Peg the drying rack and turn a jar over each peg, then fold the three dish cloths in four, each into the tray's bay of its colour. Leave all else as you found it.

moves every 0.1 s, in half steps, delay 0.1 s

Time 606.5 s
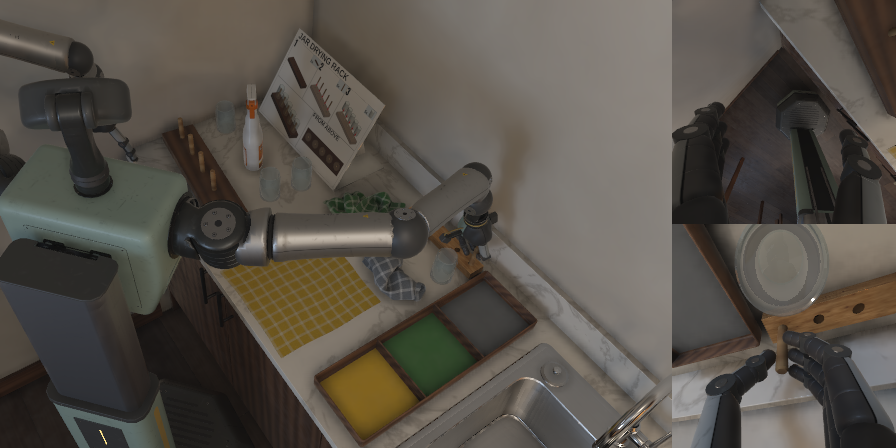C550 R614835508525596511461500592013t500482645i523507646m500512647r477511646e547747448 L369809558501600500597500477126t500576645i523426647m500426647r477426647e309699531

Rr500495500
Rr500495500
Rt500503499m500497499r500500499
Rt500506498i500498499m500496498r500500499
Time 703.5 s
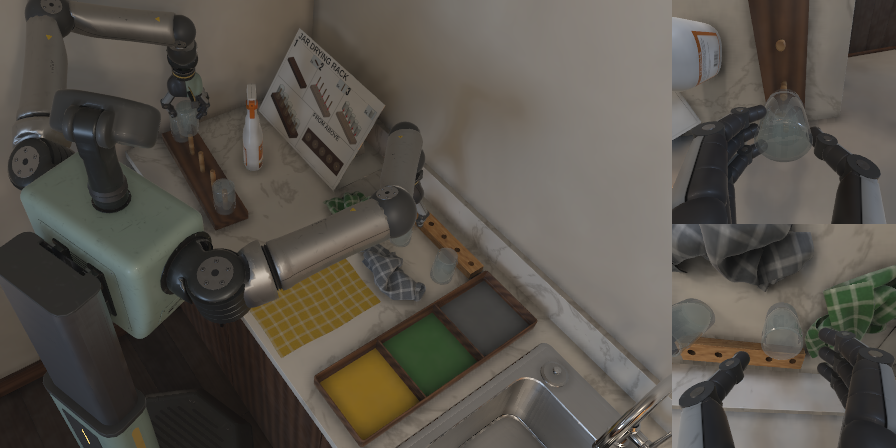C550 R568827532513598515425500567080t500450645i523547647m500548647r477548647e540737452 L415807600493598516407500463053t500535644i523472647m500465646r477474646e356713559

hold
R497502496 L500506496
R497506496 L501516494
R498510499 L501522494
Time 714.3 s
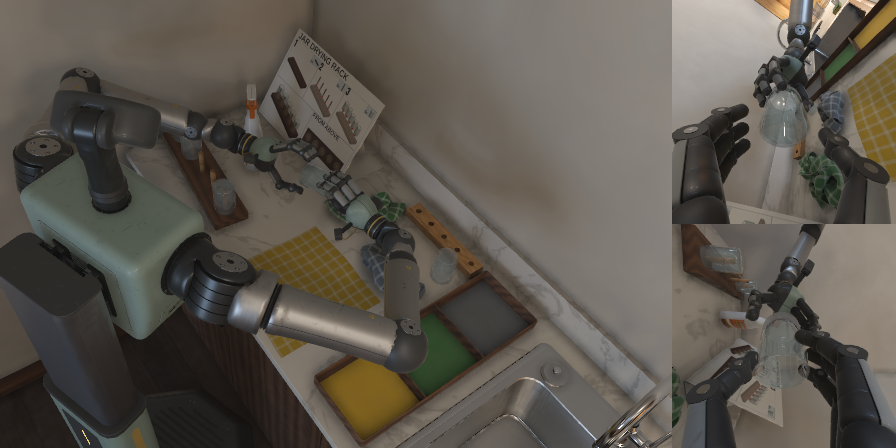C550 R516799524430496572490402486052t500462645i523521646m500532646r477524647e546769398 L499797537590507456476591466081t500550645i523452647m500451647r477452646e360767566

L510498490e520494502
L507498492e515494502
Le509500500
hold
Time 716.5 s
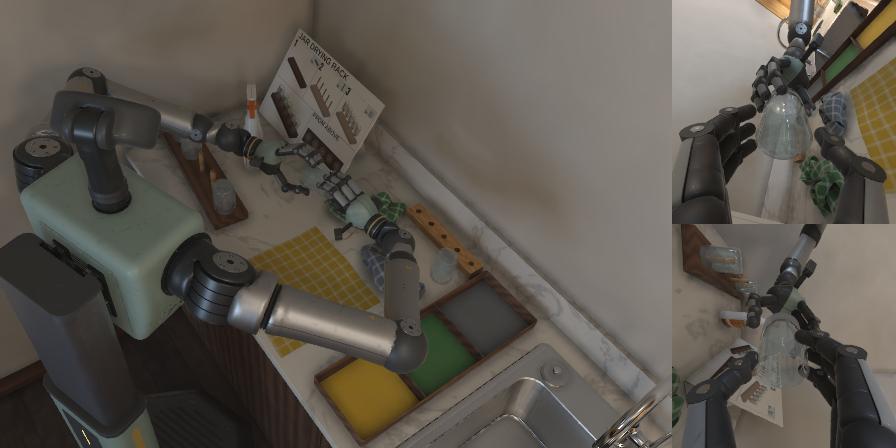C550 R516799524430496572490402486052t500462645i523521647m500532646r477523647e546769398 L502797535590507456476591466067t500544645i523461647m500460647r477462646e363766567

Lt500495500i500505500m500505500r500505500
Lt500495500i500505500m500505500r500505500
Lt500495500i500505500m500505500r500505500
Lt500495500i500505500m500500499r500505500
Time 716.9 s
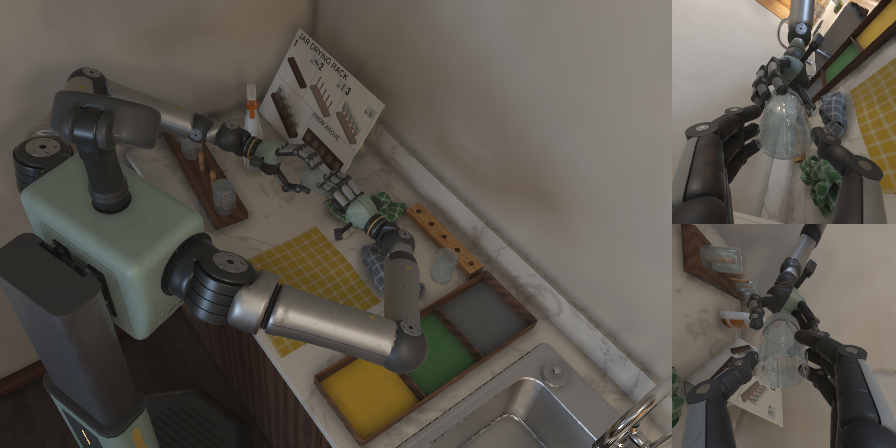C550 R516799524430496572490402486052t500462645i523521647m500532646r477523647e546769398 L502797535590507456476591466057t500539645i523467647m500465647r477467646e363766567

Lt500500499i500505500r500505500
Lt500501500i500505500r500505500
Li500500499r500505500
Li500499500r500505500
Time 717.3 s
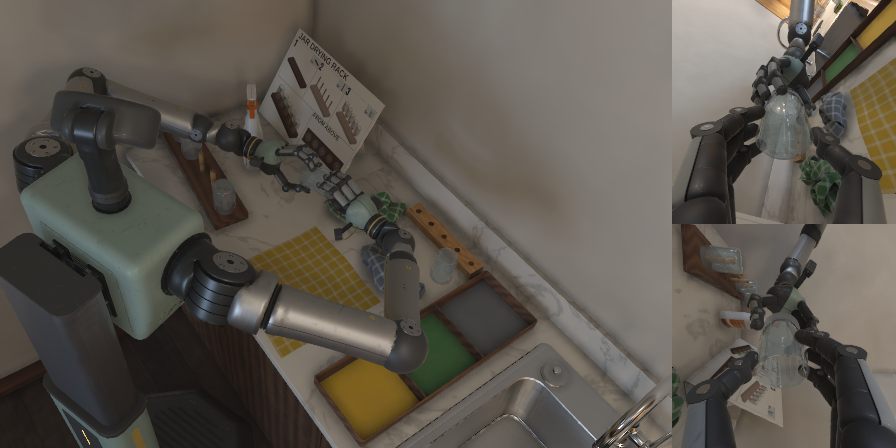C550 R516799524430496572490402486052t500462645i523521647m500532646r477523647e546769398 L502797535590507456476591466057t500539645i523471647m500464646r477473647e363766567

Li500499500r500505500
Lt500499500r500501500
Lt500493499i500503499m500503500r500502499
Lt500488498i500506499m500505500r500504498
Lt500486498i500507499m500507500r500507498
Li500507499
Lt500487498i500508499m500508499r500508498
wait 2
Rt500507499i500497499m500496499r500496499 Lm500508499
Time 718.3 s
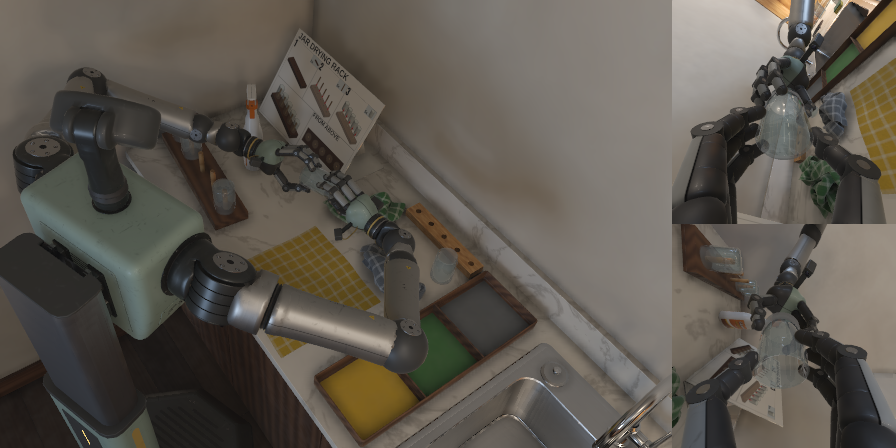C550 R516798524430496572490402486052t500461645i523521647m500532646r477523647e546769398 L502797535590507456476591465054t500537645i523471647m500466646r477476646e363766567

Rt500501500i500499500m500500501r500499500
Rt500499500i500501500m500501500r500501500
hold
Rt500499500i500502500m500501500r500502500
Ri500502500m500502500
Rt500496500i500506500m500505500r500506500
Rt500492500i500512500m500509500r500512500
Rt500487500i500517500m500511500r500517500
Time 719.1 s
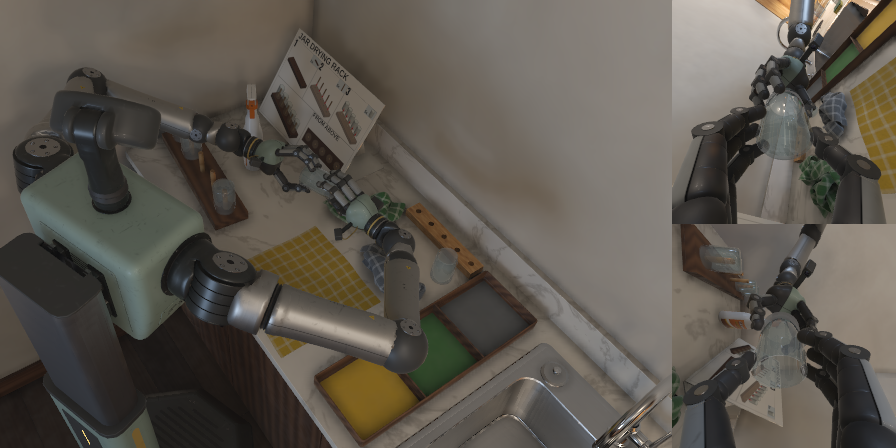C550 R516798524430496572490402486060t500458645i523525647m500535646r477528647e546769398 L502797535590507456476591466054t500537645i523472647m500466646r477476646e363766567

Rt500487500i500520500m500512500r500518500 L498496499
Rt500492500i500516499
Rt500497500
Rt500501500r500503499
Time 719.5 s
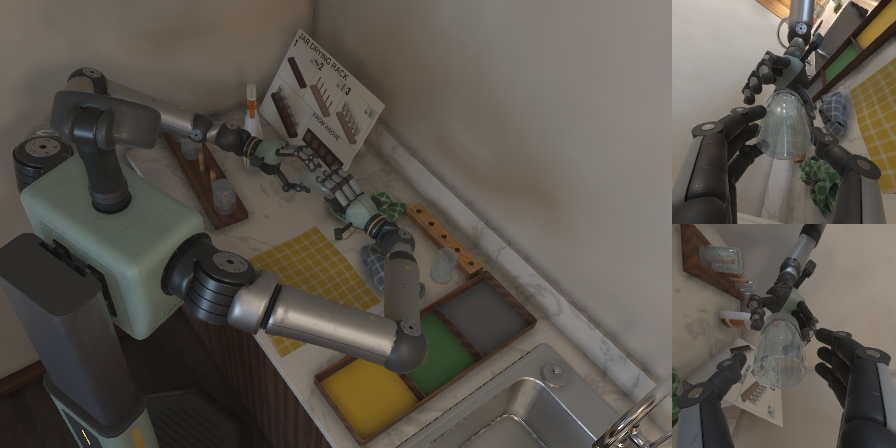C550 R516798524430496572490402486084t500446645i523545647m500547647r477546647e546769398 L502797535590507456476591466054t500537645i523472647m500466646r477476646e363766567

Rt500502500
Rt500503500
Rt500503500
Rt500503500
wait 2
R511498488
R530498475498500499500
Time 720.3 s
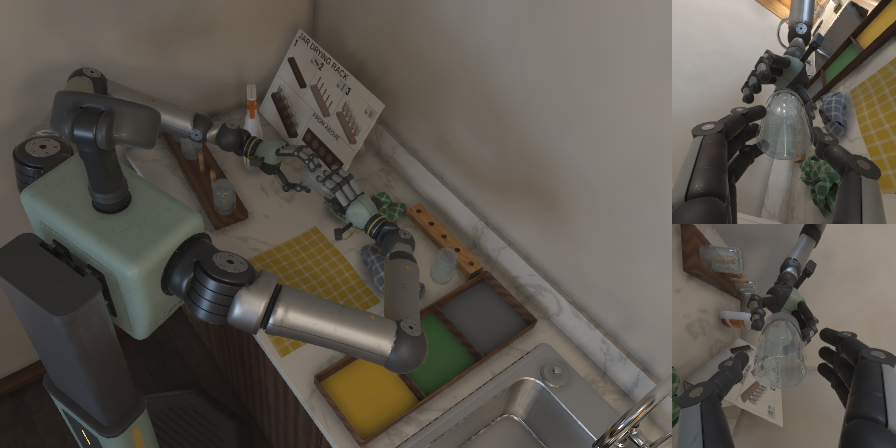C550 R516798524430496572490402486081t500449645i523548646m500548646r477548646e546769398 L502797535590507456476591466054t500537645i523472647m500466647r477476646e363766567

R549500466494502494500
R558500462490504490500 L497498498
R552500469483506486500 L493498501503498506500
R538502482478506483500 L487496502506496515500
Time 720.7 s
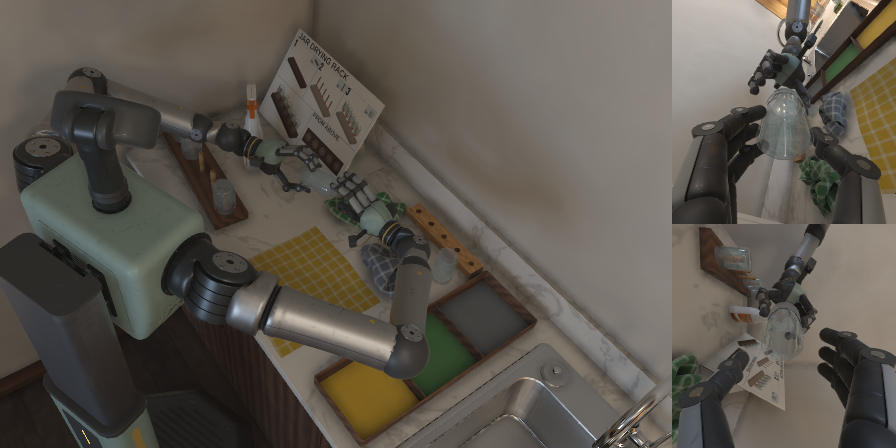C550 R527799517432502573486401490081t500450645i523548646m500548646r477548646e546765393 L502797535590507456476591466054t500537645i523472647m500466647r477476646e363766567

R530502487477508480500 L479494504507494520500
R529500489477508480500 L474496506509492525500
R532502488475508479500 L475496507511492529500
R531502490475508479500 L476496505511492529500
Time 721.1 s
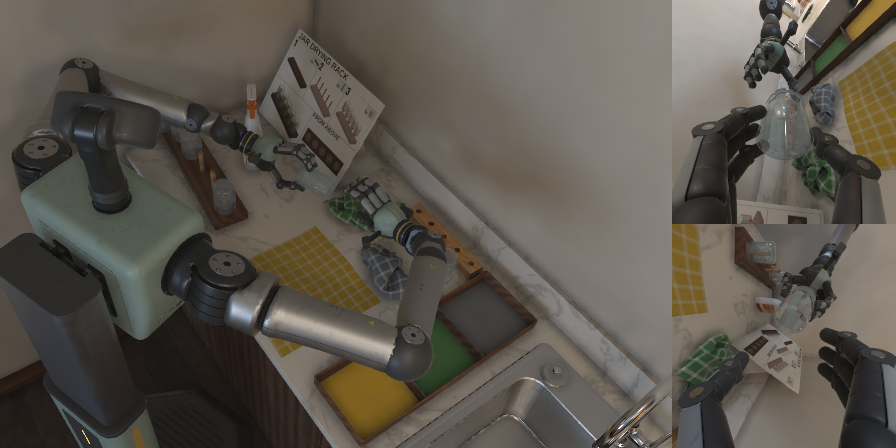C550 R535800514438523575473404508081t500450645i523548646m500548646r477548646e546758389 L499797536589523461464588469054t500537645i523472647m500466647r477476646e360759568

R532502488477508480500 L475496507511492529500
R532502488477508480500 L475496507510492531500
R531500490475508479500 L476496505510492531500
R529500489475508479500 L476496505511492529500e518440496
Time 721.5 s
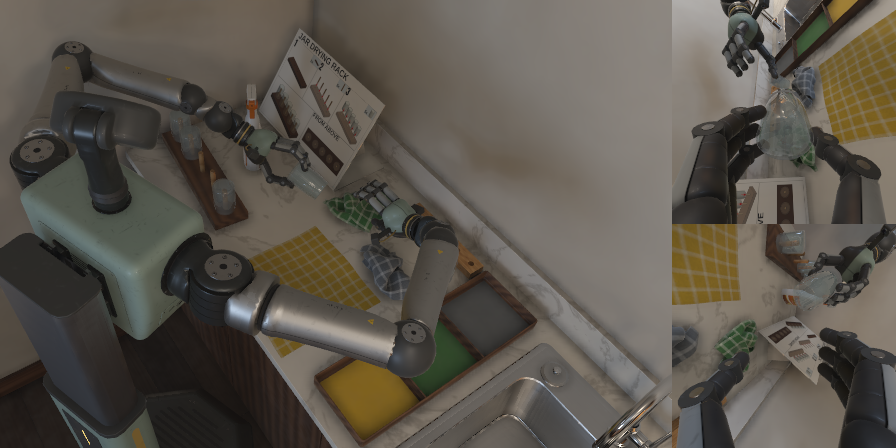C550 R543801511447545572461412526081t500450645i523548646m500548646r477548646e546754389 L494797538584546469446580472054t500537645i523472647m500466647r477476646e359748568

R529502489477508480500 L477496508513492530500e524438495
R529502489477508480500 L475498507513492530500
R531502490475508479500 L476496505511490529500
R531502490475508479500e509476533 L476496505511490529500
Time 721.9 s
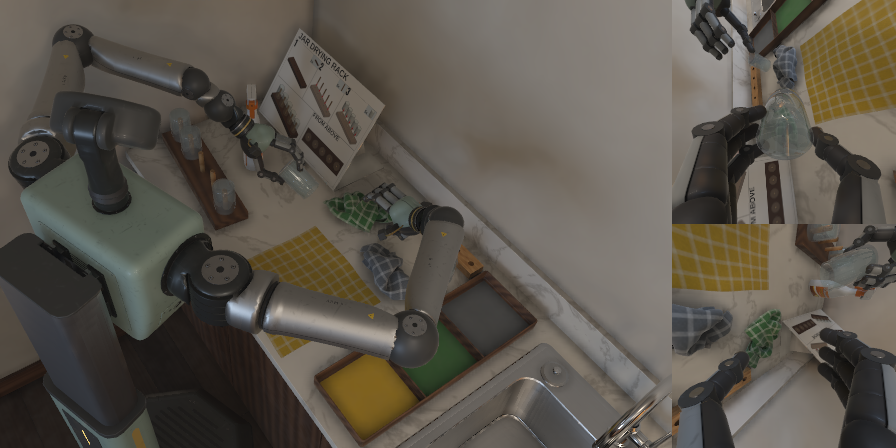C550 R551803509459564565451424543081t500450645i523548646m500548646r477548646e547750392 L489798539573565479431568475054t500537645i523472647m500466647r477476646e363735567

R530502492477508480500e509476533 L477496508511492529500
R531502490477508480500e507478536 L477498508510492531500
R533504491475508479500e507476541 L478498506510492531500
R537504491475510479500e505478549 L478496506513490530500m500508498r500506499
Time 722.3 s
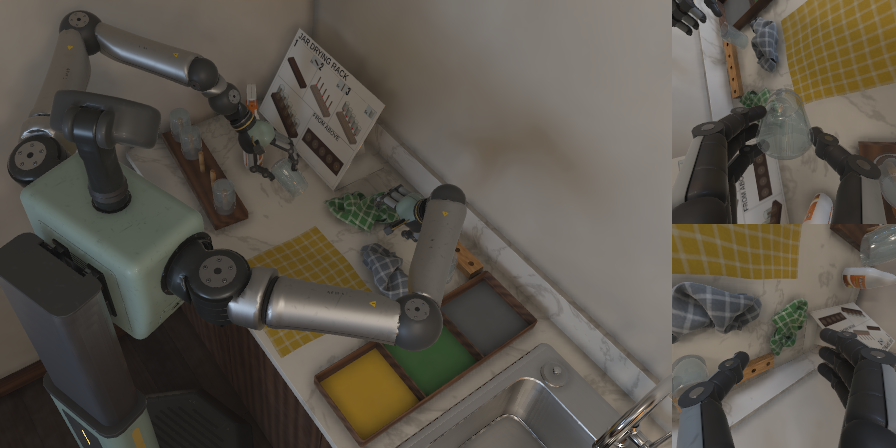C550 R558804507473580554444441558081t500450645i523548646m500548646r477548646e548745398 L484798541557581489419553474054t500537645i523472647m500466647r477476646e370724564

R544510491475510479500e505482553 L473498508513490530500
R552516493477508480500e505484553 L468496512511492529500
R559520494477508480500e502482561 L456500521511492529500
R561524493477508480500e500480564 L442502529511492529500
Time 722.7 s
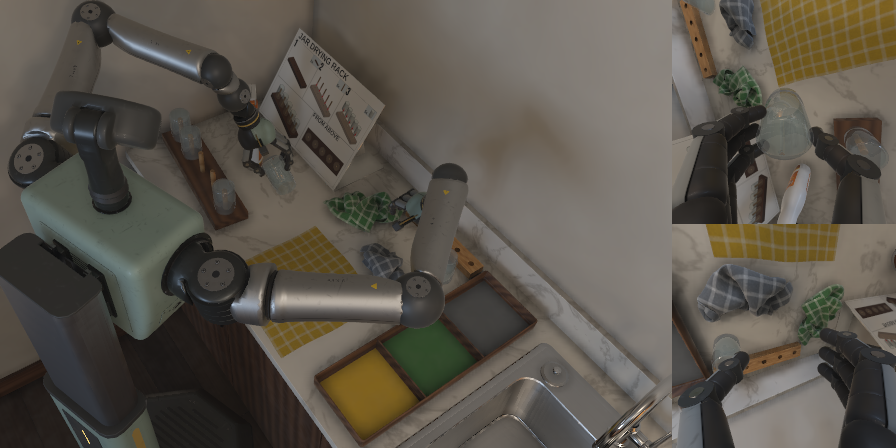C550 R569807504489591540441462571081t500450645i523548646m500548646r477548646e549741408 L479798543538593499411536472054t500537645i523472647m500466646r477476647e380715560

R561524493477508480500e497470567 L429504536509492525500
R563526494475510479500e492466571 L422504541508494523500
R563530494477508480500e491482573 L418506543509494521500
R559536494479508481500e491500573 L418506543509494521500
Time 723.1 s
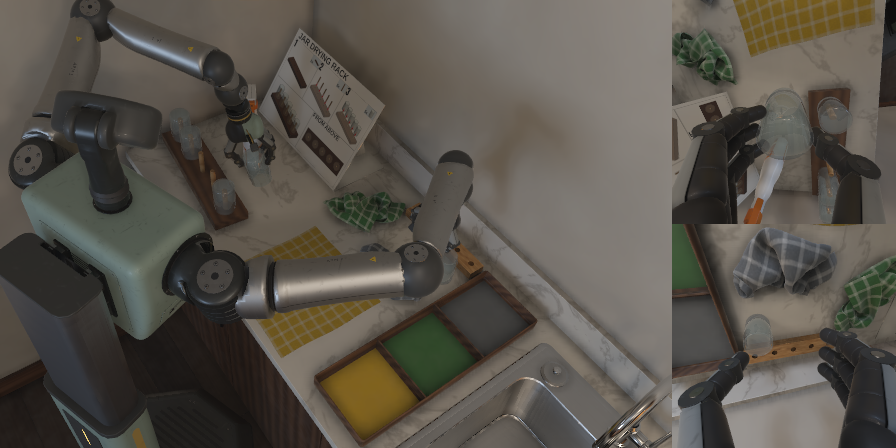C550 R584813503505597523442484580081t500450645i523548646m500548646r477548646e548735421 L464799551518598507407520469054t500537645i523472647m500466646r477476647e379710557

R541546496486506485500e494512556 L421504543508494523500e487478490
R522550498492502491500 L424506542508494523500e490472485
R505542496 L426506546508494518500e486482492
R499530497 L427506553506494515500e478496502
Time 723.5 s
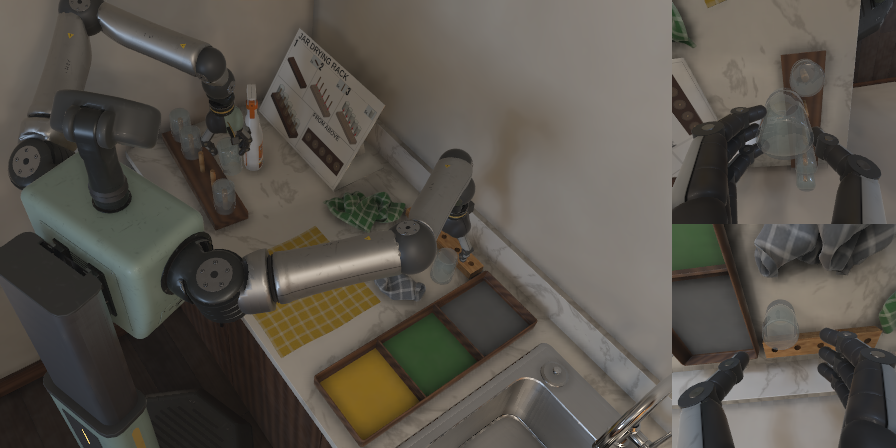C550 R594823502515598511444499583081t500450645i523548646m500548646r477548646e547737431 L447801561502599513407507465054t500537645i523472647m500466646r477476647e375706556

R496514500 L433508561504496509500e471506507
R495504502 L439512567502498505500e469514510
L452514560e472516509
R497498498 L464512548
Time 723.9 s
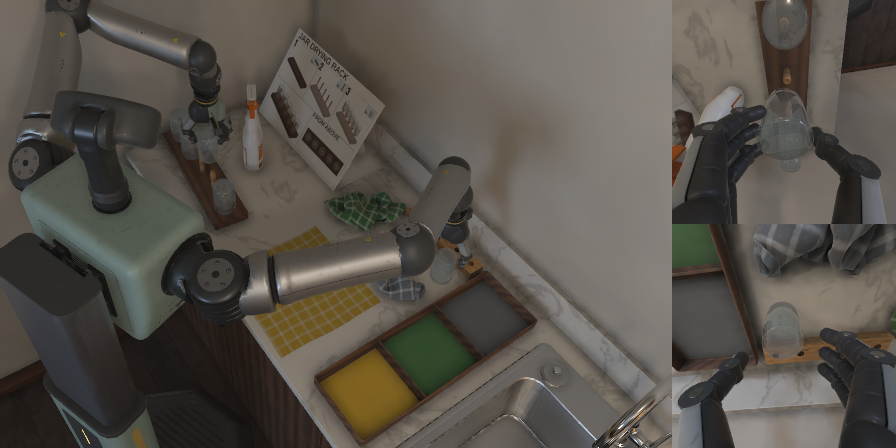C550 R594827502516598511444500583081t500450645i523548646m500548646r477548646e547739432 L432804574494599516407500462054t500537645i523472647m500466646r477476647e368706557

L474510534
L481510521
L490506510
hold
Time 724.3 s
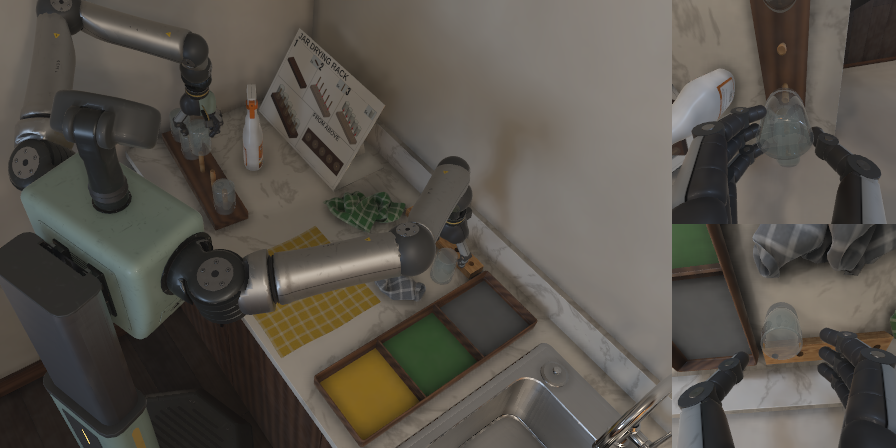C550 R594827502516598511444500583081t500450645i523548646m500548646r477548646e547739432 L426807582494599516407500462054t500537645i523472647m500466646r477476647e363709558

hold
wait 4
L498496499
hold
hold
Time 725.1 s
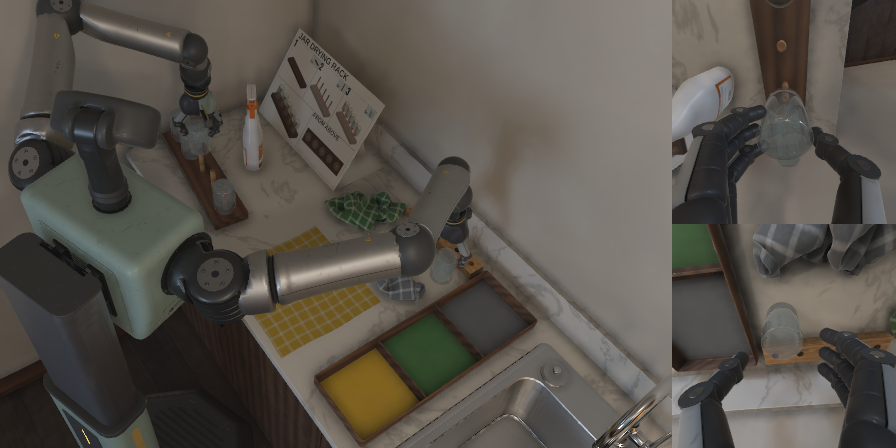C550 R594827502516598511444500583081t500450645i523548646m500548646r477548646e547739432 L426807583493598516407500462054t500537645i523472647m500466646r477476647e363709558

hold
R497502496 L497506496
R497506496 L498516495
R497510496 L498522495
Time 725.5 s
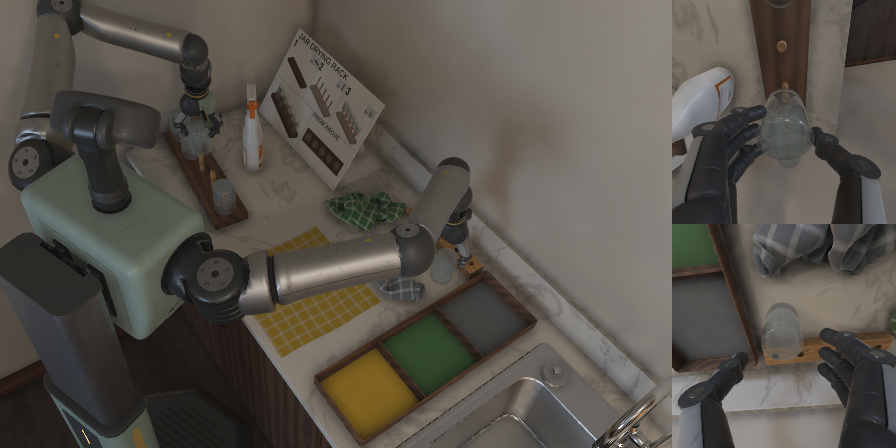C550 R594828501516598511444500583081t500450645i523548646m500548646r477548646e547739431 L426808583493598516407500462054t500537645i523472647m500466646r477476647e363710558

R499512497 L497526494
R498516499 L497532494
R496516500 L497536496
R497518498 L497540498e514516508
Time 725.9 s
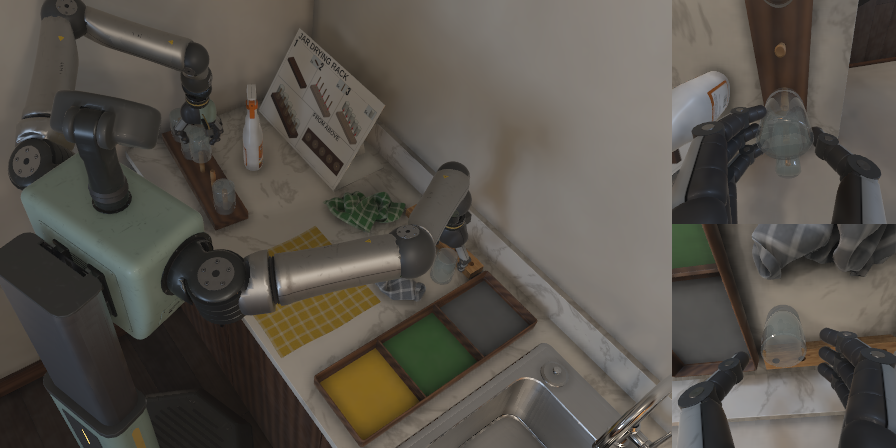C550 R594832501516598511444500583081t500450645i523548646m500548646r477548646e547741432 L426816582493598516407500462054t500537645i523472647m500466646r477476647e364714560

R497518498 L497536498
R497516498 L497534496
R498512499 L499530497
R498512499 L498524499
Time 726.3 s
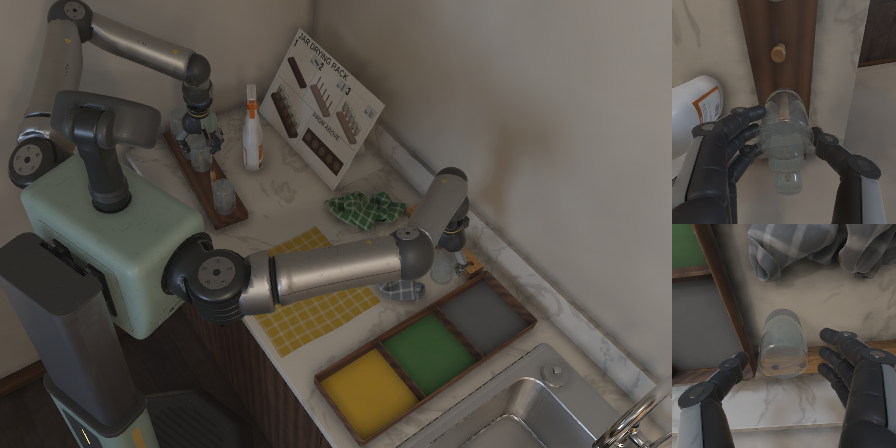C550 R594836501516598511444500583081t500450645i523548646m500548646r477548646e547743432 L426823582493598516407500462054t500537645i523472647m500466646r477476647e366716561

R497510498 L496518500e504524509
R497506498 L497514498e501526510
R497502498 L498510499e501520507
R497500498 L498504499e505510503
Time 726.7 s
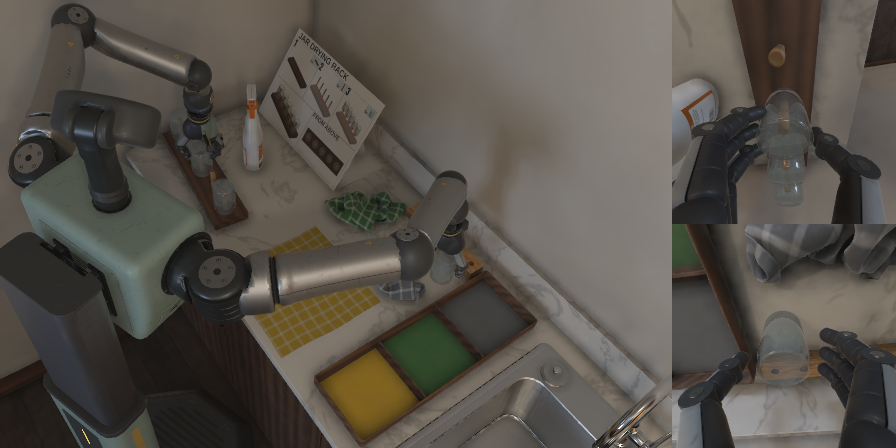C550 R594838501516598511444500583081t500450645i523548646m500548646r477548646e547744432 L426827582493598516407500462054t500537645i523472647m500466646r477476647e366721563

R497500498 L498502499e503506502
hold
hold
hold
Rt500503500i500496500m500496500r500496500 Lt500493499i500504499m500504499r500503499
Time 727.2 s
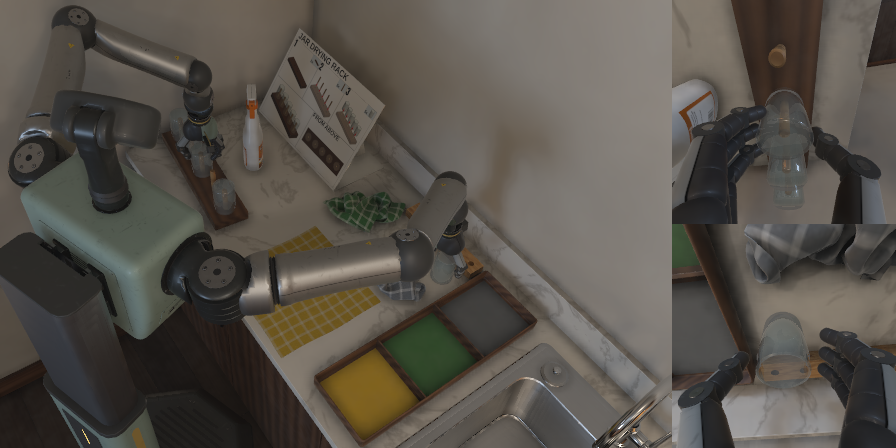C550 R594838501516598511444500583081t500450645i523548646m500548646r477548646e547744432 L426828582493598516407500462054t500537645i523472647m500466646r477476647e366722564

Rt500505500i500494500m500495500r500495500 Lt500501500i500501500m500501500r500501500
Rm500495500r500495500 Li500499500m500499500r500499500
R498498499i500494500m500495500r500495500
Rt500503500i500495500m500495500r500495500 Lt500500499i500498500m500499500r500498500
Ri500495500m500495500r500495500 Lt500501500m500498500
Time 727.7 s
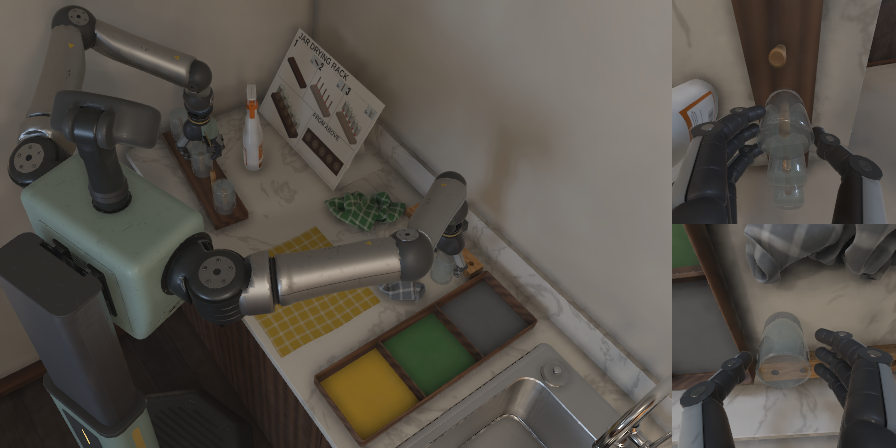C550 R594838501516598511444500583072t500454645i523543646m500543646r477543646e547744433 L426828582494598516407500462057t500539645i523471647m500465646r477475647e366722564

Rt500503500i500495500m500495500r500495500 Lt500505500i500494500m500494500r500494500
Rt500505500i500495500m500495500r500495500 Lt500509500i500488500m500491500r500487500
Ri500495500m500495500r500495500 Lt500510500i500486500m500489500r500480499
Rt500505500i500495500m500495500r500495500 Lt500510500i500487500m500490500r500481499
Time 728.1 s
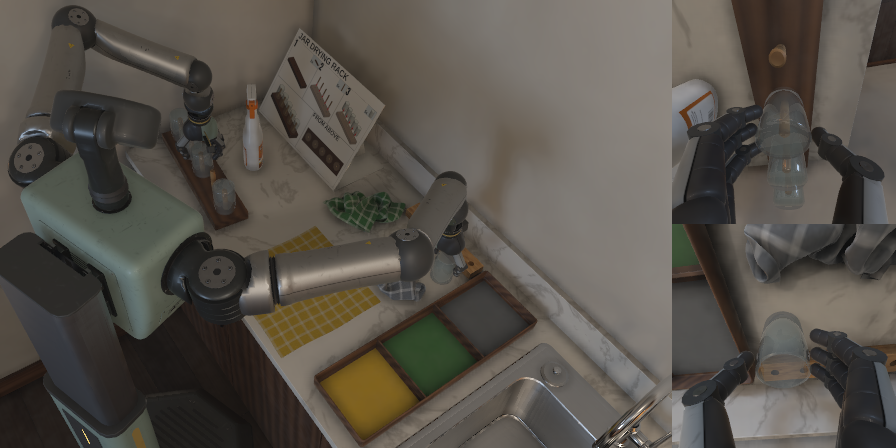C550 R594838501516598511444500583063t500457645i523537646m500538646r477537646e547744433 L426828582493598516407500462065t500543645i523465647m500460646r477469647e366722564

Rt500505500i500495500m500495500r500495500 Lt500506500m500494500r500488500
Rt500505500i500495500m500495500r500495500 Lt500503500m500498500r500495500
Rt500505500i500495500m500500501r500495500 Lt500499500
Rt500505500i500496500m500501500r500495500 Lt500499500m500501500
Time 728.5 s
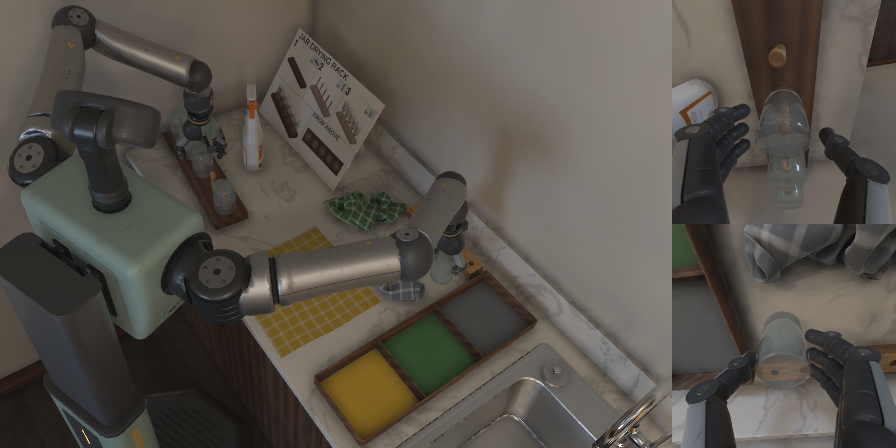C550 R594838501516598511444500583054t500462645i523531646m500533647r477532646e547744433 L426828582493598516407500462082t500551645i523453647m500451646r477452647e366722564

Rt500499500i500495500r500495500
Ri500496500r500495500
Rt500499500i500496500r500495500
Ri500501500r500495500 L497498498
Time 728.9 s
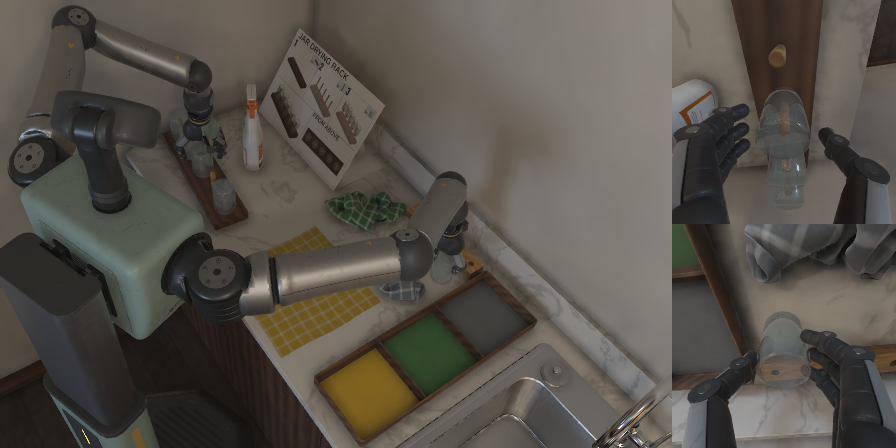C550 R594838501516598511444500583055t500462645i523527646m500534647r477526647e547744433 L426828582493598516407500462081t500550645i523453647m500452646r477452646e366722564

Rt500501500i500500501r500501500
Rt500507499i500498500m500497500r500499500
Rt500512498i500494499m500494499r500496499
Rt500514497i500493498m500493499r500493498
hold
Rt500514497i500492498m500492499r500491498
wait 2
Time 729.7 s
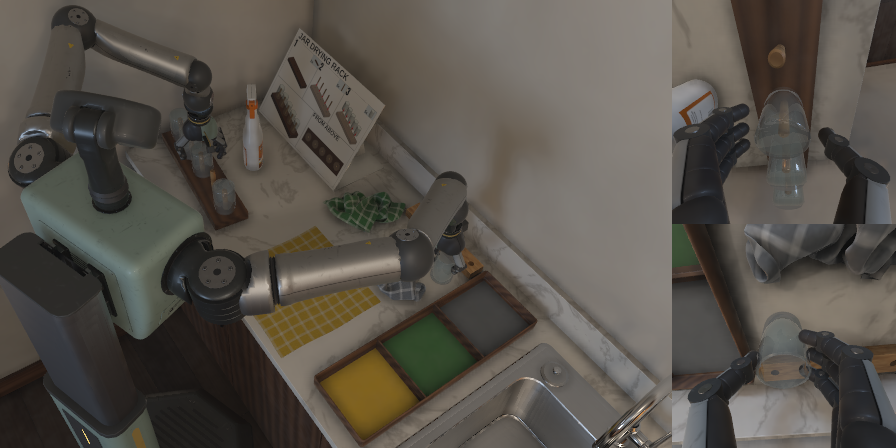C550 R594839501516598511444500583051t500465645i523525646m500533647r477524647e547744433 L426828582493598516407500462081t500550645i523453647m500452646r477452646e366722564

Rr500492498
hold
L498500499
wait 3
R497484498
R497468498
R498448499
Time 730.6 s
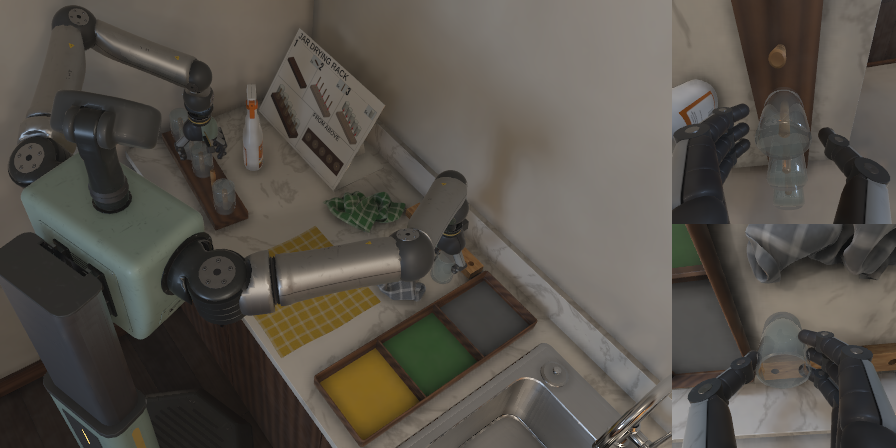C550 R594837501516598511444500583051t500465645i523525646m500533647r477524647e547744432 L426828582493598516407500462081t500550645i523453647m500452646r477452646e366722564

R497436498 L497496498
R494420499502500501500 L497480498
R488410498504500505500 L497458496
R473422499512496511500 L504436489
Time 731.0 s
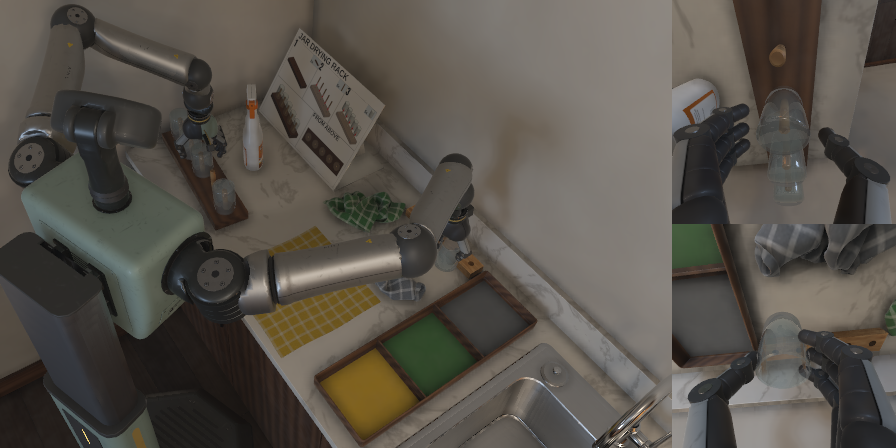C550 R594822501515598512444498583051t500465645i523525646m500533647r477524647e547738430 L426825582494598516407500462081t500550645i523453647m500452646r477452646e366721563

R460444503521492516500 L515426477
R455464502525492521500e504496452 L531434458
R454476504527490522500 L544450442500502500500
R451482505527490522500 L556466437497502496500e547476485
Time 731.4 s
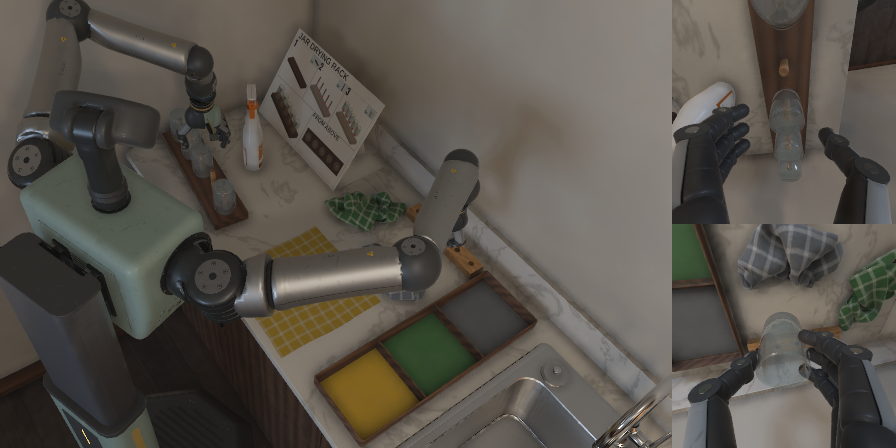C550 R585811503501596528441478578051t500465645i523525646m500533647r477524647e548735420 L431811575494598516407501463081t500550645i523453647m500452646r477452646e366715561

R450482507527490525500 L563476441496502491500e544482488
R450480507527490525500 L564480447494504485500
R450478507527490522500 L567482450493506480500
R448478507527490522500 L570484452492506477500
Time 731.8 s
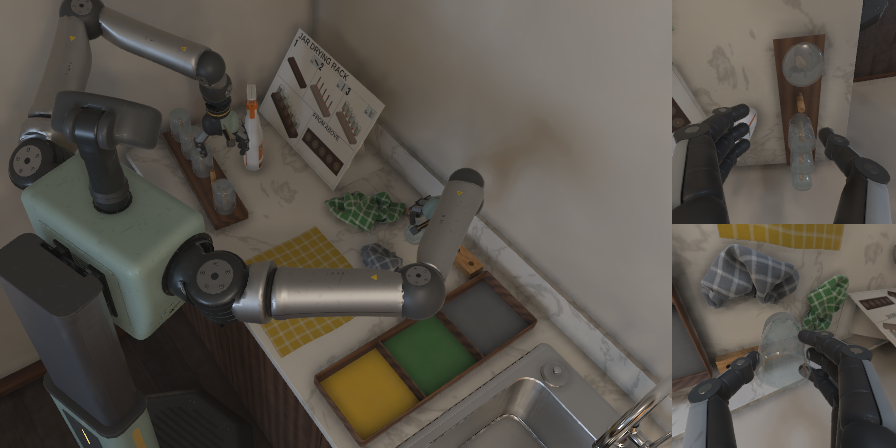C550 R575807504483587546442454567051t500465645i523525646m500533647r477524647e549738409 L447806563502599514407507465081t500550645i523453647m500452646r477452646e374711558

R448480507527490522500 L572484453490506476500
R450482507527492522500 L571484455490508476500e515508502
R450482507528492523500 L570484457490508476500e515508502
R447484509528490523500 L566484459491508472500e506516506
